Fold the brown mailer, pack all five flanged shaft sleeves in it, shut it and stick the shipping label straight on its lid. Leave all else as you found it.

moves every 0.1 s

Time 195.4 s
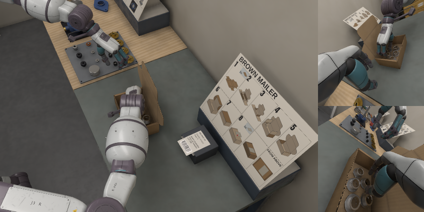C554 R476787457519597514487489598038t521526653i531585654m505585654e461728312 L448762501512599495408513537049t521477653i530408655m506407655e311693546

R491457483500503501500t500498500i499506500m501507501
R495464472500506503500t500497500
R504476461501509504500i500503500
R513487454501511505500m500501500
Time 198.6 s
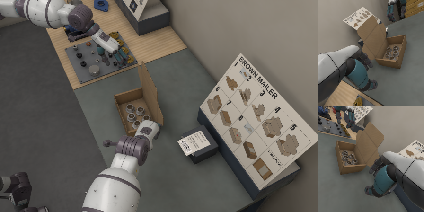C554 R490763395506599512540486591047t521524653i530592654m506592655e438714258 L448762501512599495408513537049t521477653i530408655m506407655e310719546

Le500519498
Le502520497
Le501519497
Le501520496
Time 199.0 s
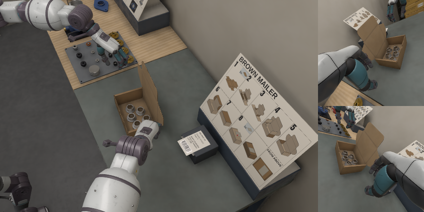C554 R490763395506599512540486591047t521524653i530592654m506592655e438714258 L448762501512599495408513537049t521477653i530408655m506407655e310727545

Le503523495
hold
L500501500500500500500
hold
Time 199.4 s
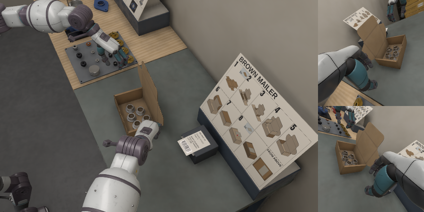C554 R490763396506599512540486591047t521524653i530592654m506592655e438714258 L448762501512599495408513537049t521477653i530408655m506407655e311733544

hold
R506498505500493498500 L508498502501507499500
R512496509500485496500 L516496504502515497500
R515496511499482496500 L520496505503518497500
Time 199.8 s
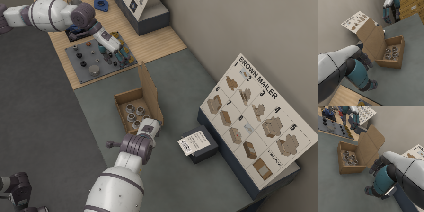C554 R492762397508599513529485595047t521524653i530592654m506592655e440714261 L451761502514599495413515548049t521477653i530408655m506407655e315734543

R516496511499483496500 L520497505504518498500
R515495511499483496500 L519495504503518498500
R514495509499483496500 L518495504503518497500
R513495510500483496500e512500520 L518495504504517497500
